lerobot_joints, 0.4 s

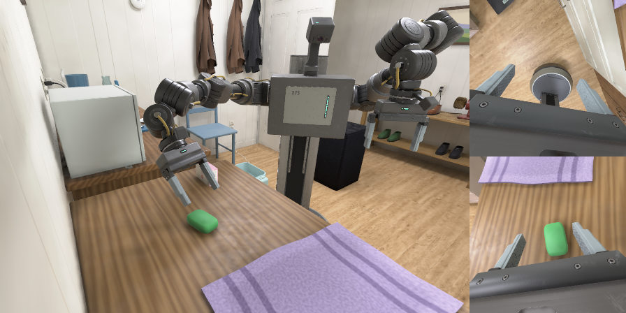R joints 102 23 -118 26 -50 58 -120, 780 -310 915, 35 59 -73, 85 -52 -2, 84. L joints 133 13 -125 81 -74 45 152, 572 180 997, 0 0 -100, 0 -100 0, 110. Torso joints 559. Camera 1284 -142 1238, -91 -15 -40, -17 99 1
{"right_j1.pos": 102.1, "right_j2.pos": 22.8, "right_j3.pos": -117.6, "right_j4.pos": 25.8, "right_j5.pos": -50.0, "right_j6.pos": 57.6, "right_j7.pos": -119.6, "right_grip.pos": 76, "left_j1.pos": 132.7, "left_j2.pos": 12.5, "left_j3.pos": -125.3, "left_j4.pos": 80.9, "left_j5.pos": -74.0, "left_j6.pos": 44.5, "left_j7.pos": 151.5, "left_grip.pos": 100, "t1.pos": 559.0}

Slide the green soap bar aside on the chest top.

{"right_j1.pos": 100.3, "right_j2.pos": 21.5, "right_j3.pos": -120.1, "right_j4.pos": 22.3, "right_j5.pos": -45.0, "right_j6.pos": 60.2, "right_j7.pos": -117.3, "right_grip.pos": 76, "left_j1.pos": 132.6, "left_j2.pos": 12.4, "left_j3.pos": -125.3, "left_j4.pos": 80.8, "left_j5.pos": -74.0, "left_j6.pos": 44.6, "left_j7.pos": 151.5, "left_grip.pos": 100, "t1.pos": 559.0}
